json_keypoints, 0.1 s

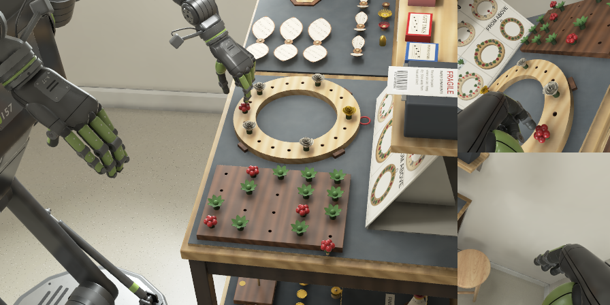R 446 -228 499, 0 0 -100, 100 0 0, 96, tips 15 -12 123, 21 106 124, 4 106 125, -13 107 122, -28 104 102. L 338 429 72, 2 -1 -100, -96 28 -2, 30, tips 15 -15 124, 15 -78 125, 6 -43 74, -10 -40 66, -21 -39 60. Base. Camera 1036 -837 1217, -37 63 -68, 90 43 -9
{"right": {"points": [446.0, -227.8, 619.2, 387.8, -227.8, 499.3, 503.8, -227.8, 499.1], "thumb": [15.0, -12.0, 123.1], "index": [21.1, 105.6, 124.2], "middle": [4.0, 106.2, 125.3], "ring": [-12.5, 106.7, 121.6], "little": [-28.1, 104.4, 102.2]}, "left": {"points": [336.3, 430.5, 192.0, 314.0, 436.2, 71.6, 362.4, 422.1, 72.5], "thumb": [15.4, -15.2, 124.2], "index": [15.0, -77.8, 125.0], "middle": [6.1, -43.3, 74.2], "ring": [-9.5, -40.2, 65.9], "little": [-21.2, -39.1, 59.6]}, "base": [0.0, 0.0, 0.000]}

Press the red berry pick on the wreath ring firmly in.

{"right": {"points": [445.8, -227.9, 619.3, 387.6, -227.7, 499.4, 503.6, -227.7, 499.1]}, "left": {"points": [331.5, 431.4, 186.6, 309.1, 436.9, 66.2, 357.4, 422.7, 67.1], "thumb": [15.5, -14.9, 124.0], "index": [15.0, -77.9, 125.0], "middle": [5.8, -43.1, 73.3], "ring": [-9.5, -40.2, 65.2], "little": [-21.0, -39.0, 59.5]}, "base": [0.0, 0.3, 0.000]}
